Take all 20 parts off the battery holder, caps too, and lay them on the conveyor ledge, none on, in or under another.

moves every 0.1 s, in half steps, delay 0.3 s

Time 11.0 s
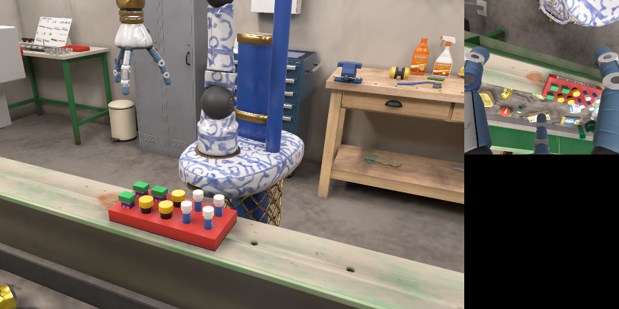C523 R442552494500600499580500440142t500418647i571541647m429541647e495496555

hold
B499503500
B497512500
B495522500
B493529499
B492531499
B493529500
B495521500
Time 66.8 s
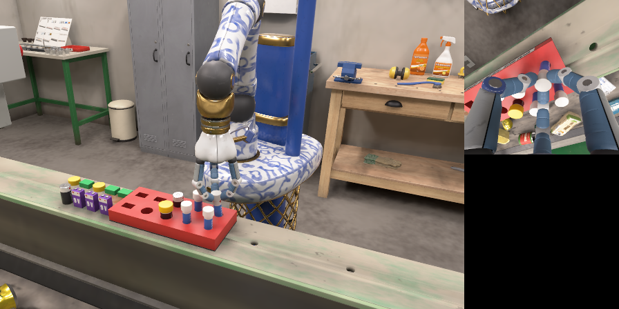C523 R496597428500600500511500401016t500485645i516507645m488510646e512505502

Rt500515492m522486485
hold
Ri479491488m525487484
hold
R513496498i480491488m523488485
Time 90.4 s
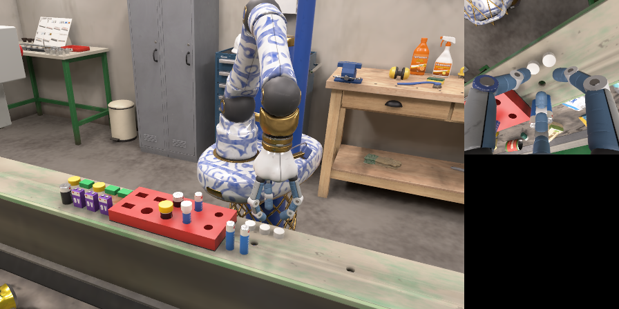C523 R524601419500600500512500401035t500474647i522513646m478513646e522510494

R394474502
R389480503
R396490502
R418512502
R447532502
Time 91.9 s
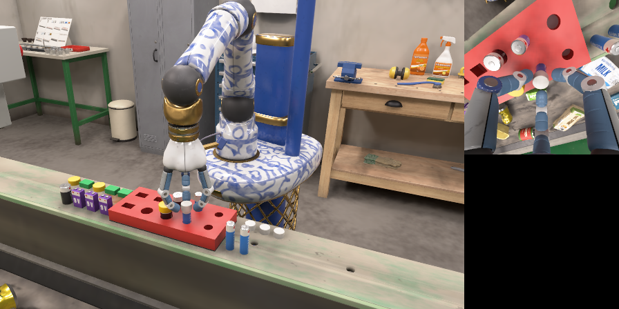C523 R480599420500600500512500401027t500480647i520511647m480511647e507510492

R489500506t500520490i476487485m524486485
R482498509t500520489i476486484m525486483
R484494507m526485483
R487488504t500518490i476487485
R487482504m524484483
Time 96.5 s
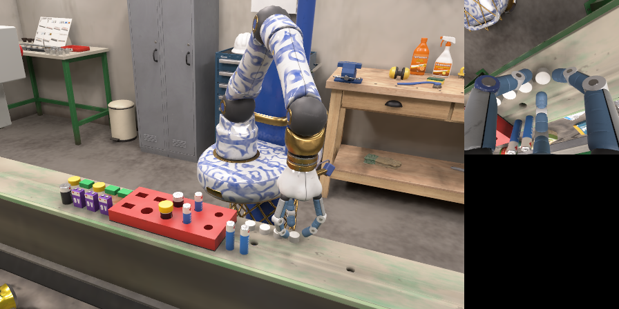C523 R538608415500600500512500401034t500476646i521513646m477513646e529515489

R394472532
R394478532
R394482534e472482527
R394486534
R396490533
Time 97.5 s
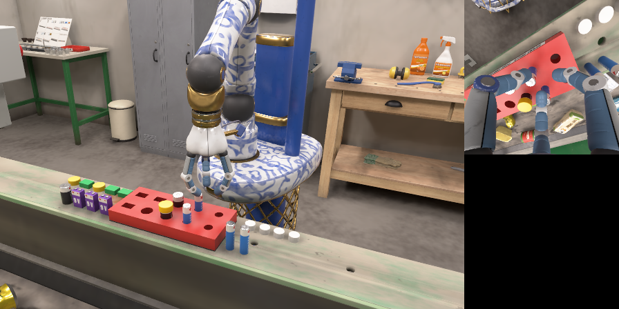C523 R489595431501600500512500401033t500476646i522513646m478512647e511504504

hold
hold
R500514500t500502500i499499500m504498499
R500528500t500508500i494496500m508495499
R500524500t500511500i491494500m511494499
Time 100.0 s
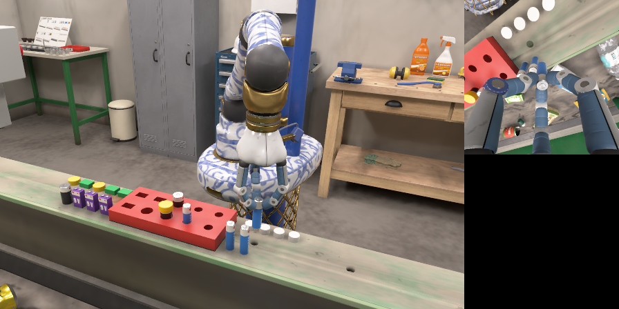C523 R517588401500600501512501401012t500486646i514507646m488507646e520519482

R498530502
hold
R500504500t500506497i491496495m509495495
Rt500507497i490495495m510495495
Rt500509496i489494494m512494494
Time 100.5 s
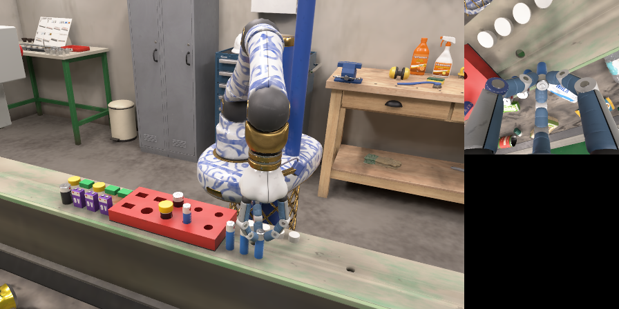C523 R518603400500600500512500401012t500486646i514507646m488507646e521522479

Rt500507497i491496496m509495495
R500502500t500502499i497498499m503498499
Rt500499500i501500500m499500500
Rt500498500i501501500m499501500
Rt500498500i502501500m499501500
Rt500498500i502501500m498501500
R498498500t500494500i505503500m495503500
R498494500i504503500m495503500
R498486502t500496500m496503500
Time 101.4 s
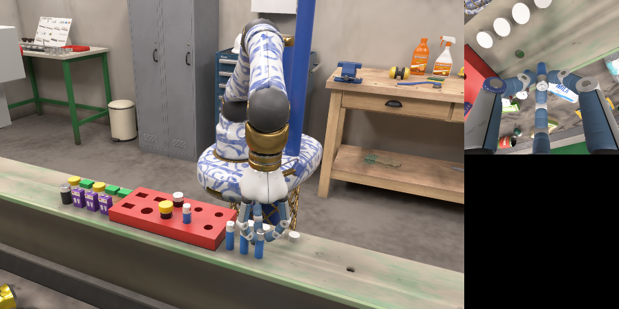C523 R518603400500600500512500401016t500484646i515508646m486507646e521522479

R497456504
R489432506
R457442522t500499500
R423472538
R405492547
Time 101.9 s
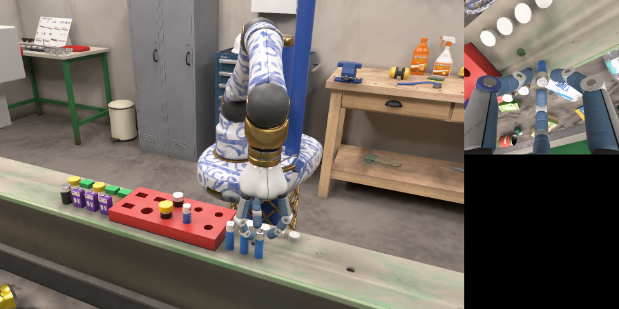C523 R518599400500600500512500401028t500478646i520511646m481511646e521521480

R405502549e472474531
R405510549e474478528
R407514547
R416518543
R434522534
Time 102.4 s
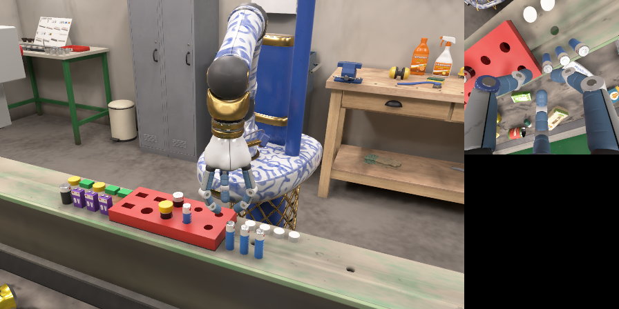C523 R499592410500600500512500401029t500477646i520511646m481511646e514513488

R464514519
hold
R498500502
R500500500
R500502500t500502500i498499500m502499500
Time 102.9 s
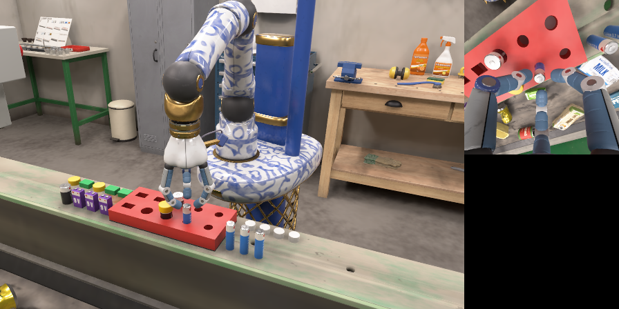C523 R481596420500600500512500401029t500477646i520511646m481511646e507510492

R502514500t500508500i494496500m507496500
R500526500t500511500i490495500m510494500
R500522500t500501499i498499499m502499499
R500512500t500504498i493496497m507496497
R500506502t500508496i489494494m511494494
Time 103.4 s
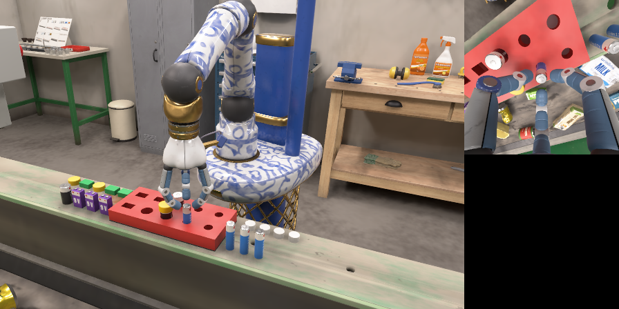C523 R480597420500600500512500401027t500478646i519511646m481511646e507510492

R500502500t500510496i487493493m513493493
R500494500
R500482500
R500456500
R504434499
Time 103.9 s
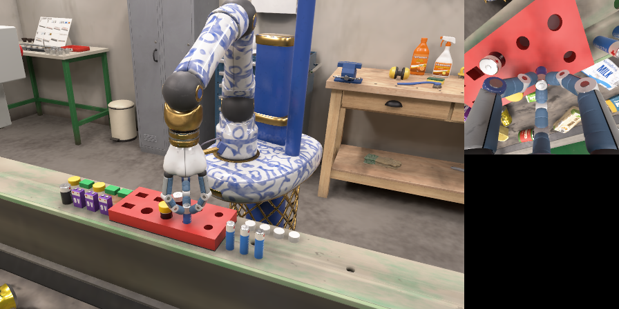C523 R480601420500600500512500401013t500485645i513507645m488507645e507511491

R527430487
R552438473
R573452461
R584462457
R590474456
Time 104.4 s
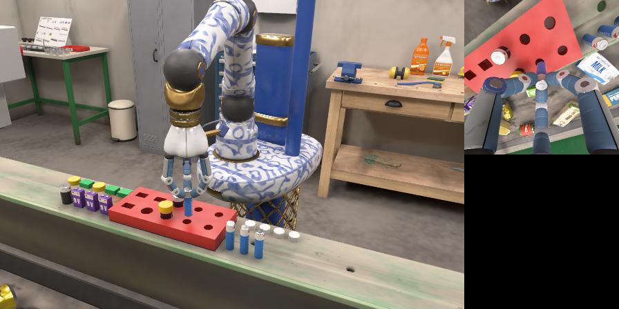C523 R483589419500600500512500401013t500485645i513507645m488507645e508509494

R590480456
R588488456
R590498456
R588516458e538540461
R579534462
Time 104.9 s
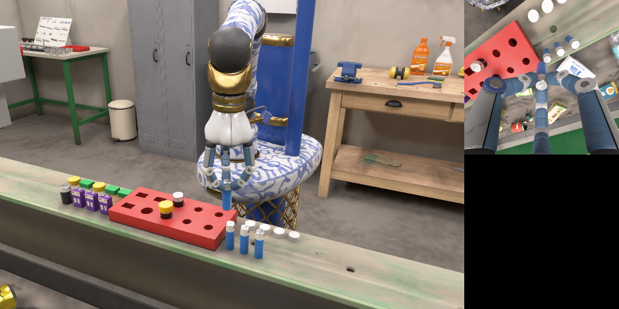C523 R504579408500600500512500401013t500485645i513507645m488507645e514513488

R552562473
R525584488
R507588497
R502576500
R498550502
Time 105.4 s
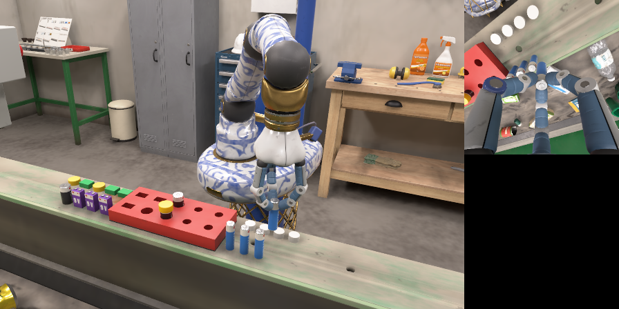C523 R524584398500600501512501401013t500485645i513507645m488507645e523523478

R498526502
R498510502
hold
R500502500
hold
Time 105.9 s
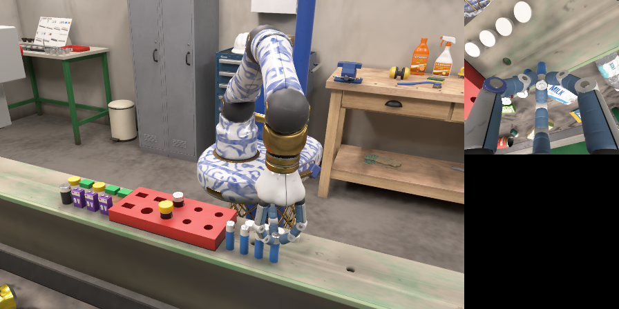C523 R526602397500600500512500401013t500485645i513507645m488507645e524525477

Rt500507497i491495496m509495495
Rt500502499i497498499m503498499
R500500500t500499500i501500500m499500500
R500502500t500499500i501501500m499501500
Rt500498500i501501500m499501500
Rt500498500i502501500m498501500
R500498500t500494500i505503500m494503500
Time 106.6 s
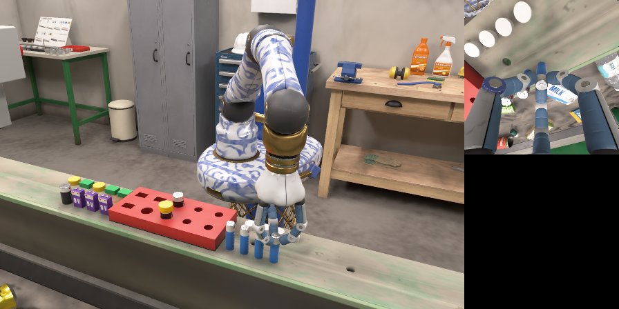C523 R526603397500600500512500401014t500484646i514507646m487507646e524525477

R500492500t500489501i510506501m489506501
R498484500t500490501m490506501
R496456501t500493501i507504501
R489430506t500497500
R459434521
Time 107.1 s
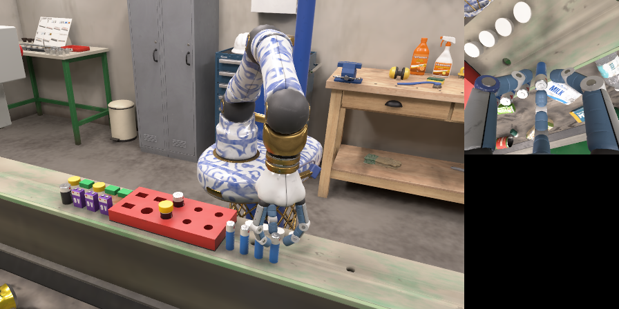C523 R526602397500600500512500401033t500475646i521512646m479512646e524525477

R428458535
R408480543
R403494547
R401504548e471472533
R401508548
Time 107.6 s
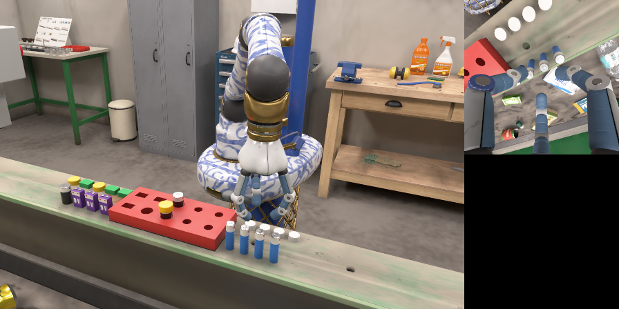C523 R515589402500600499512499401043t500470646i526515647m474515647e520519482

R405512547
R406516545
R406520545
R408524545
R421532540
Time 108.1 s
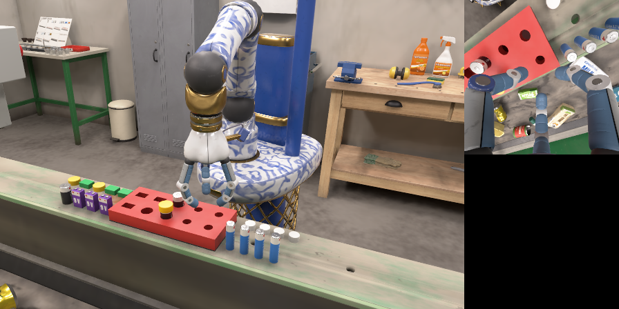C523 R489591415500600500512500401043t500470646i526515647m474515647e511511491

R439534531
R466522516
hold
R500500502
hold
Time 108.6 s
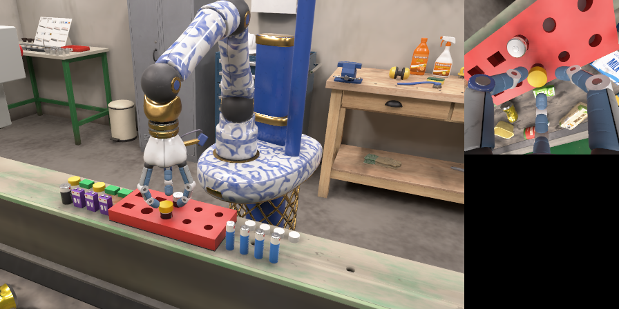C523 R469599425500600500512500401043t500470646i526515647m474515647e503510493

R500502500t500502500i497498500m503499500
R500514500t500508500i492496500m508496500
R500524500t500504500i497499499m503499499
R498520500t500506498i491495497m509495497
R498510500t500502500i498499500m502499500
Ri498498501m502498501
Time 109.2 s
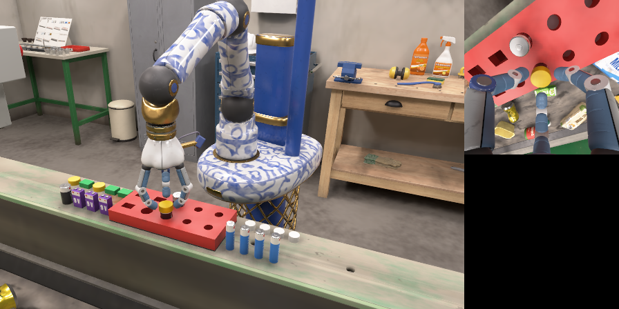C523 R468600425500600500512500401037t500473646i523513647m477513647e503510493

R495500503t500506498i493496497m506496497
R489500506t500512494i485491491m515491491
R482498509t500511495m514492492
R482494507t500512494i484490491m514491492
R485488505t500514493i480488489m515489491
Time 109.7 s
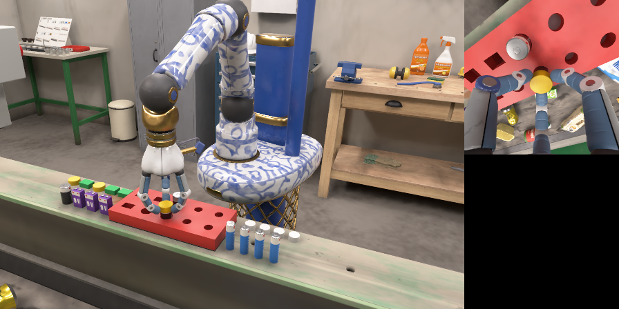C523 R468603425500600500512500401027t500477646i519511646m482511646e502511492

R489484504t500515492i477487487m514487490
R491482504t500517492i474485484m516485489
R498484502m515485489
R507486495i475486485
R511492494t500518491i477486485m517487489
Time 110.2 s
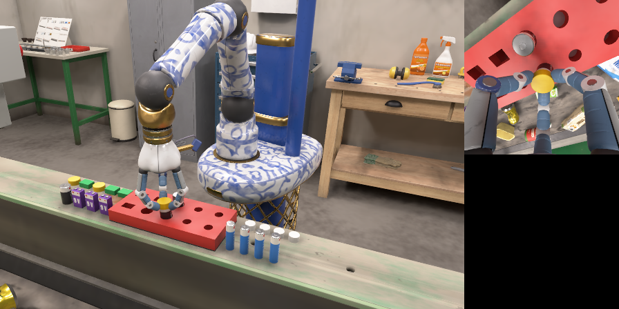C523 R467602426500600500512500401024t500480645i520511645m487512644e501510493

hold
hold
hold
hold
hold
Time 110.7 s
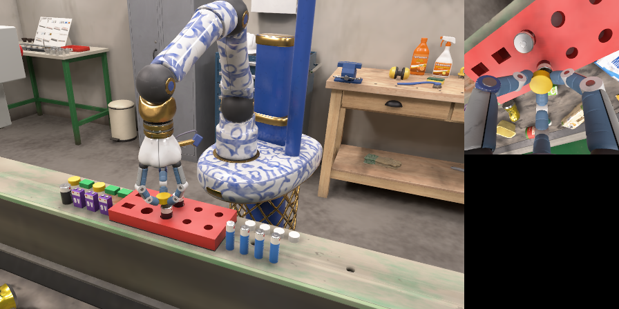C523 R467599426500600500512500401023t500479645i517511645m485510644e502510494

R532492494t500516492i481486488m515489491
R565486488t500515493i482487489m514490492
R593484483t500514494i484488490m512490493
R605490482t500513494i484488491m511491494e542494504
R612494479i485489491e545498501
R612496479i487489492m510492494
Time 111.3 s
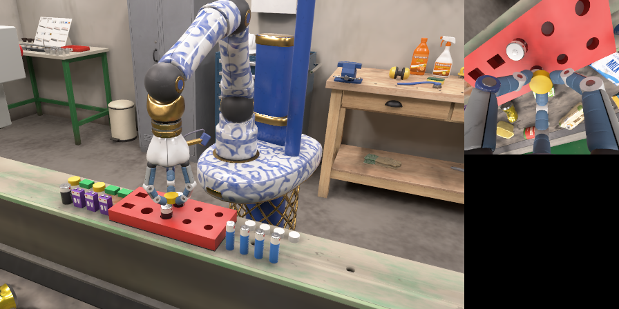C523 R471598425500600500512500401023t500479645i517511645m485510644e504509495

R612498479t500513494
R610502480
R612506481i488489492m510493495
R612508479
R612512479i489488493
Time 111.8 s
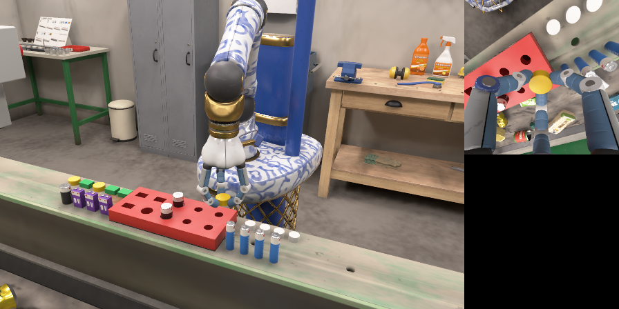C523 R503596419500600500512500401024t500478646i516510645m484509645e515509495

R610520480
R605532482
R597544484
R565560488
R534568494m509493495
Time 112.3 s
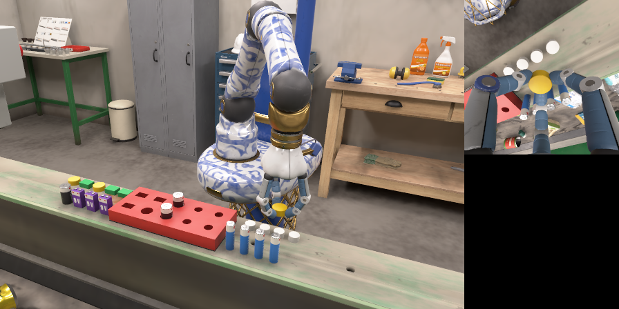C523 R532599413500600501512501401024t500477646i517510645m484509645e525513490

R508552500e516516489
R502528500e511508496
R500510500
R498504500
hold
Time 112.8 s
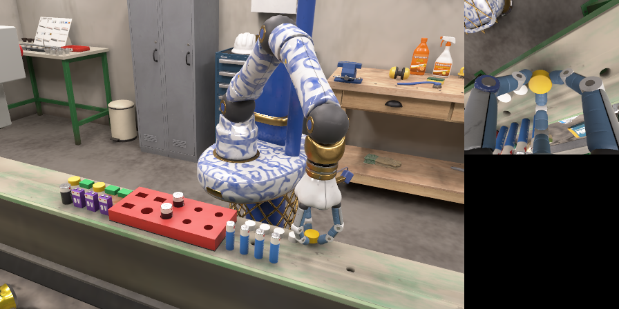C523 R547613410500600501512501401024t500477646i517510645m484509645e533521484

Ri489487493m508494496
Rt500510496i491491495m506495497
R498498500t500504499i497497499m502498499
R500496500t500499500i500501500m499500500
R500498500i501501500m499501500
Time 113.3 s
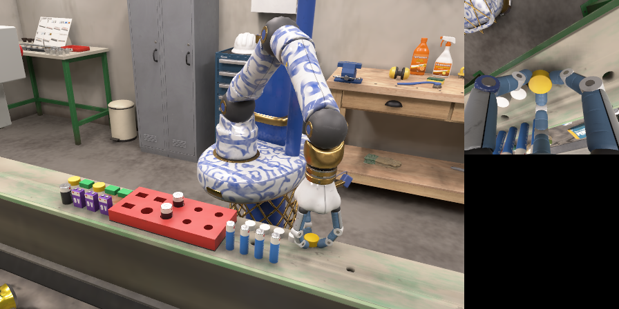C523 R547615410500600500512500401024t500477646i517510645m484509645e534521484

Rt500499500i501501500m499501500
Rt500498500i502500500m498501500
R500498502t500497500i502501500m498501500
R500494502m498501500
R498484500t500499500i503501500m496502500
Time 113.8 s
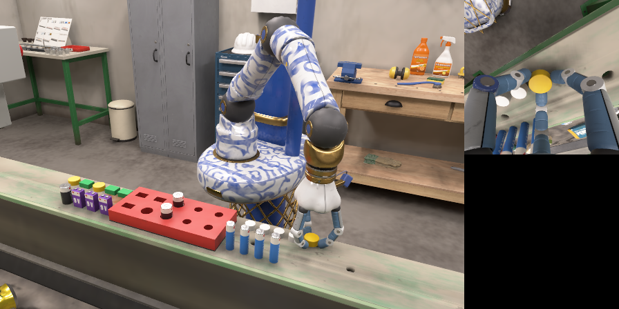C523 R547615410500600500512500401028t500475646i518512645m482510645e534521484

R494456501i504502501m496503501
R483430505t500499500m496503501
R454428518
R423444528
R406464535i501500500
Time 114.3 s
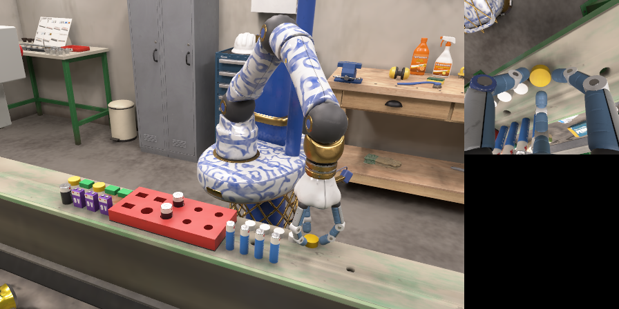C523 R547610410500600500512500401036t500473646i522513646m478512645e533519485

R401478536
R397486537
R395490537
R395494539
R397498537
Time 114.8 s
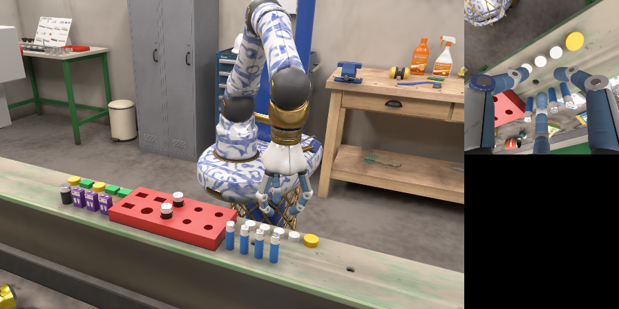C523 R527597418501600499512499401040t500472646i524514646m476514646e523510495

R399502538
R397504537
R395506537
R399508536e478496506
R412514534
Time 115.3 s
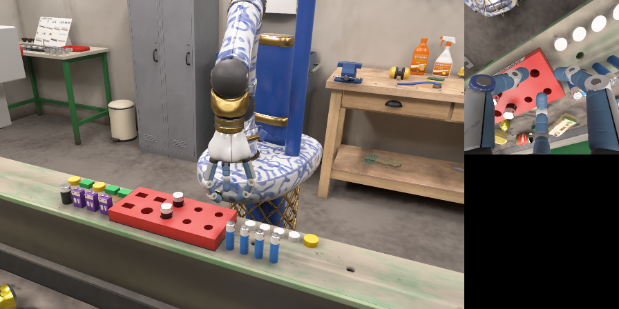C523 R500596428501600500512500401040t500472646i524514646m476514646e513505502

R430516527
R456512516
hold
hold
hold
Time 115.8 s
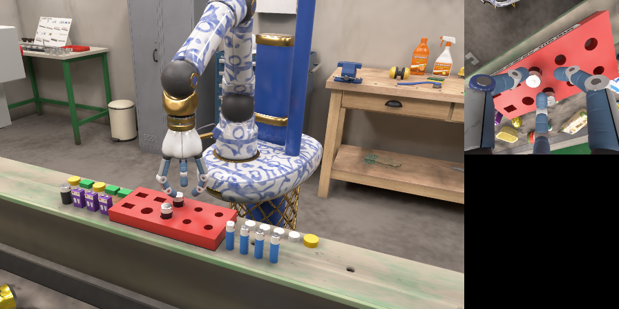C523 R476599437500600500512500401040t500472646i524514646m476514646e507504504

R500512500t500502500i498499500m501499500
R502524502t500507500i493496500m506496500
R502522502t500511500i490494500m509494500
R502512502t500511500i491495500m509495500
R500506500t500503499i496498498m504498498
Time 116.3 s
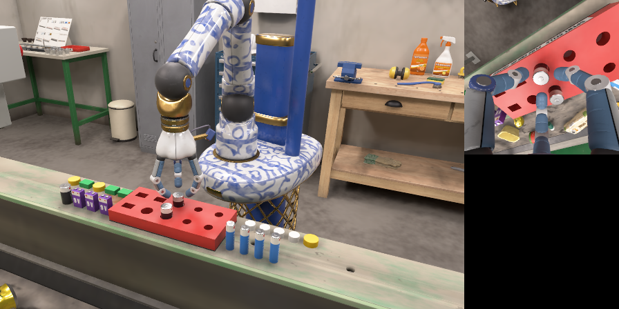C523 R474601438500600500512500401039t500472646i524514646m476514646e506504503

Rt500504497i492496495m508495495
R500496498t500508495i488493493m513492493
R500482500t500509496
R500454500t500505498i493496497m508496497
R505434497
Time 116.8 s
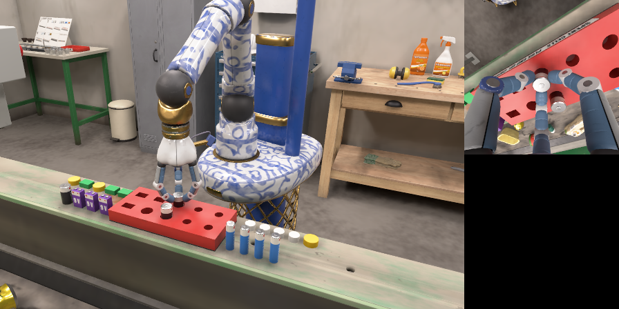C523 R474604438500600500512500401022t500481646i516509646m483510646e506505502

R529432479t500506498i492496497m509496496
R557446458t500507497i491495495m510495495
R576458445t500508496i489494494m512494494
R580466442
R580470442
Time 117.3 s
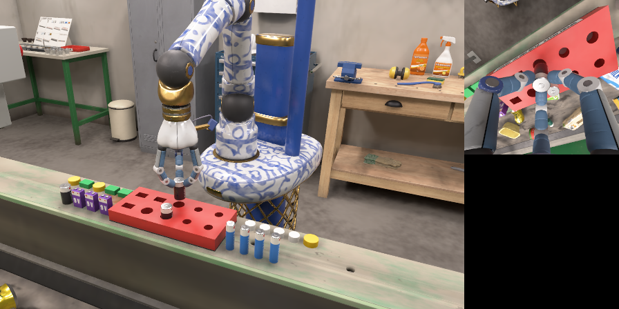C523 R476592436500600500512500401021t500481646i516509646m483509646e507503506

R581474440
R583478441t500508497
R585480441e533528455
R583484441
R583490439
